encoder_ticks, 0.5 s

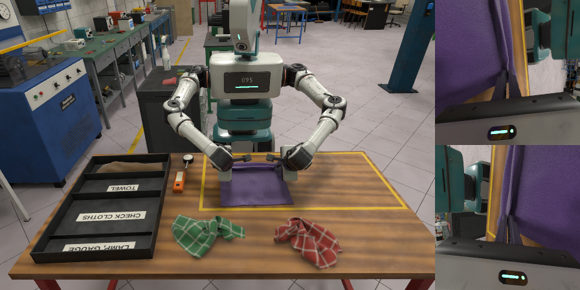R joints 83 14 -98 57 -54 108 -42, 394 -88 852, -72 10 -68, 69 -1 -73, 5. L joints 83 18 -99 59 -55 109 -45, 395 121 851, -73 -9 -68, -69 1 73, 7. Torso joints 309. Base. Camera 1299 -106 1535, -85 -2 -53, -1 100 -2
2990,2212,930,2695,1435,3274,1570,5,2997,2255,917,2717,1426,3287,1531,7,309,0,0,2048

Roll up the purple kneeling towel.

2982,2192,926,2651,1436,3295,1555,0,2989,2234,913,2673,1428,3308,1516,4,309,0,0,2048
